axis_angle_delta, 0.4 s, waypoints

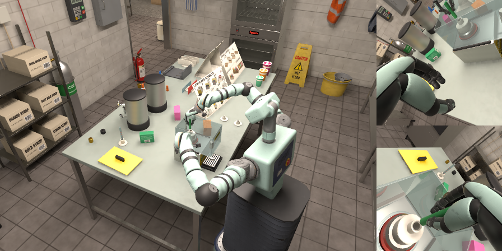R 544 30 278, -1 1 -100, 89 46 -1, 7, tips 13 30 105, 18 50 105, 3 49 106. L 381 313 321, 0 0 -100, -86 50 0, 30, tips 12 -18 104, 18 -61 105, 3 -61 105. Base. Camera -314 1077 1314, 51 -61 -61, -77 -64 0

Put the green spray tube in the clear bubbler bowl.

right position: -0.4 0.0 -0.5; rotation: -0.83 -0.56 0.00 1.2; gripper: 0.0; thumb: 0.1 0.7 -0.2; index: 0.0 -0.4 -0.1; middle: 0.0 -0.4 -0.2
left position: 0.0 0.0 0.0; rotation: 0.95 0.30 -0.11 0.1; gripper: 3.0; thumb: 0.0 0.0 0.0; index: 0.1 0.0 0.0; middle: 0.0 0.0 0.0
